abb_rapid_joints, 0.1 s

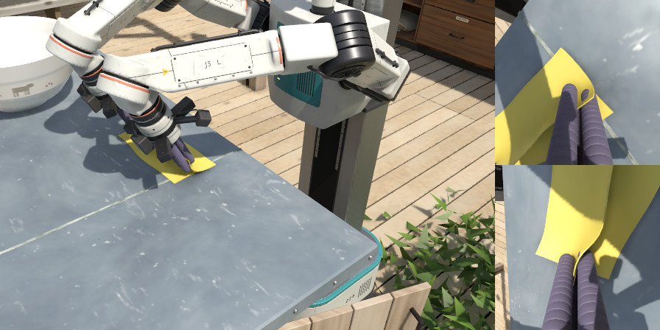R joints 121 0 47 48 25 -135 115, 636 -18 26, -44 0 -90, 45 87 -22, 8. L joints 125 19 47 62 15 -134 48, 631 179 26, -44 0 -90, 45 87 -22, 8. Torso joints 609. Camera 1073 883 613, -53 -61 -58, -77 64 3
T_ROB_R: MoveAbsJ [120.9,0.0,47.4,48.2,25.3,-134.7,114.9], vmax, fine, tool0;
T_ROB_R: g_MoveTo 8.2;
T_ROB_L: MoveAbsJ [125.0,19.0,46.9,62.4,14.9,-133.9,48.3], vmax, fine, tool0;
T_ROB_L: g_MoveTo 8.2;
Set_torso [609.5];

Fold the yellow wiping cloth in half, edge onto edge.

T_ROB_R: MoveAbsJ [121.3,0.3,47.5,49.1,25.0,-134.1,114.8], vmax, fine, tool0;
T_ROB_R: g_MoveTo 0.0;
T_ROB_L: MoveAbsJ [125.4,19.4,46.9,63.3,14.6,-133.6,48.4], vmax, fine, tool0;
T_ROB_L: g_MoveTo 0.0;
